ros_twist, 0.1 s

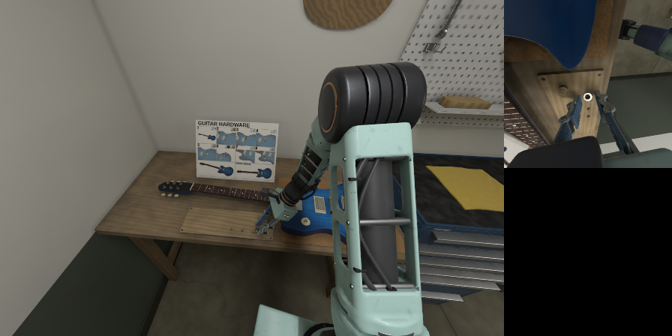R 366 218 42, -19 44 -88, -92 -39 1, 32. Base. Head 15 42. Camera 1 157 688, 72 19 -67, 26 -97 0

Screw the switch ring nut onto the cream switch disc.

twist: {linear: {x: 0.002, y: 0.014, z: -0.018}, angular: {x: 0.00, y: 0.00, z: 0.00}}
gripper: {position: 0.032}
cmd_vel: {linear: {x: 0.000, y: 0.000}, angular: {z: 0.00}}
head: {pan: 0.00, tilt: 0.00}
